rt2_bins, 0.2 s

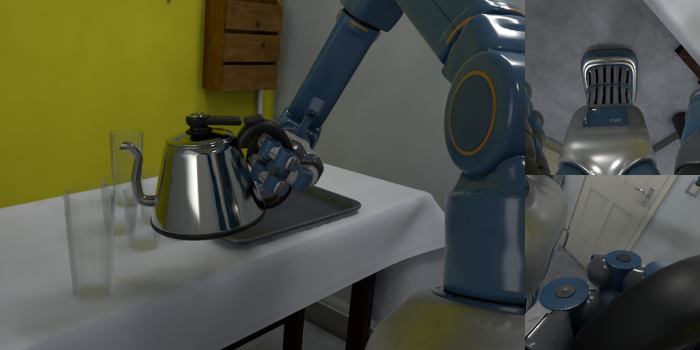R 243 -348 190, 13 99 -2, 91 -11 39, 0, tips 0 8 94, 17 -7 102, -18 -8 103. L 515 -47 361, 0 0 -100, 0 -100 0, 115, tips 0 72 116, 15 -71 117, -15 -71 117. Camera 276 328 387, -2 -96 -28, -100 0 5

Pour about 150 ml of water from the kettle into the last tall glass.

0 133 129 125 129 134 126 255 128 128 128 128 128 128 128 128 128 128 128 128 128 128 128 0 128 128 128 128 128 128 128 128 128
